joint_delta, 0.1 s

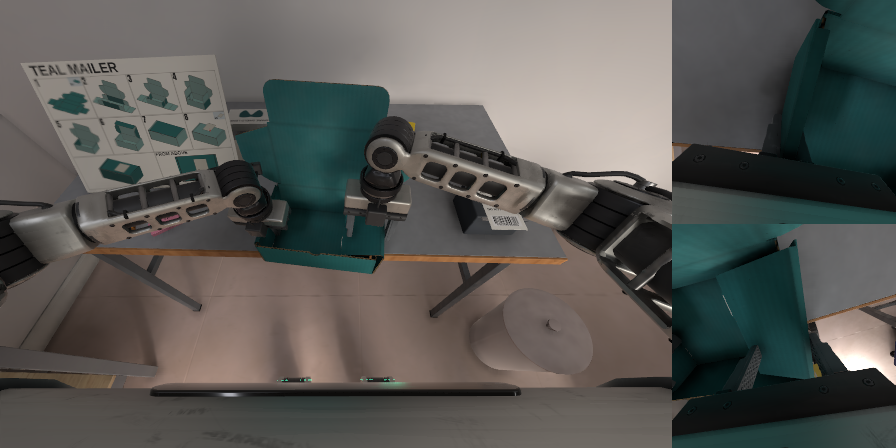R joints 58 27 -74 103 67 -96 78, 382 -69 82, -8 4 -100, -12 -99 -3, 67. L joints 52 41 -79 105 49 -77 57, 429 150 20, 21 -3 -98, -13 -99 0, 9. Torso joints 455. Base. Head 0 56. Camera 110 0 516, 56 0 -83, 0 -100 0

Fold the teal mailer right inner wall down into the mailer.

R498485495480501498497494 L498502499500499503499498 B500500500
